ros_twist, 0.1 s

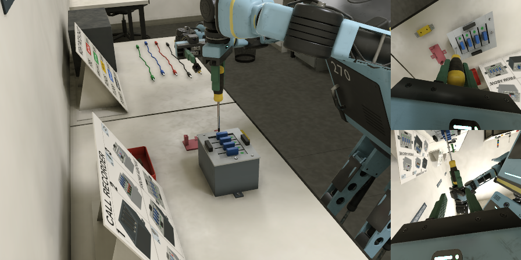R 478 -243 276, -1 100 0, -100 -1 0, 44. L 479 -65 259, 0 -1 -100, 59 81 0, 29. Base. Camera 794 965 702, -20 -85 -48, -97 25 -4

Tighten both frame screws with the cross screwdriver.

right_twist: {linear: {x: 0.000, y: 0.000, z: 0.000}, angular: {x: 0.00, y: 0.00, z: 0.00}}
right_gripper: {position: 0.044}
left_twist: {linear: {x: 0.000, y: 0.000, z: 0.000}, angular: {x: 0.00, y: 0.00, z: 0.00}}
left_gripper: {position: 0.000}
cmd_vel: {linear: {x: 0.000, y: 0.000}, angular: {z: 0.00}}
